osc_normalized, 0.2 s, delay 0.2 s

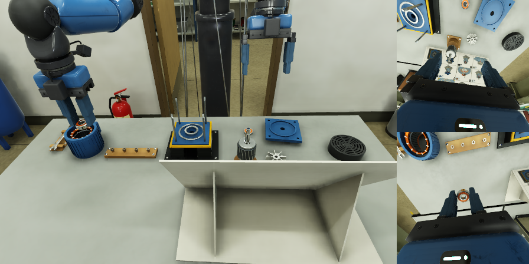R 607 -320 219, 1 0 -100, 0 100 0, 31. L 470 126 266, 27 0 -96, 0 100 0, 94. Camera 1042 -4 525, -78 -7 -63, -5 100 -6

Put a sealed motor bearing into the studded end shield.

[-0.109, 0.179, -0.003, 0.000, 0.000, 0.000, 0.40, -0.026, -0.001, -0.111, -0.002, 0.084, 0.000, -1.00]
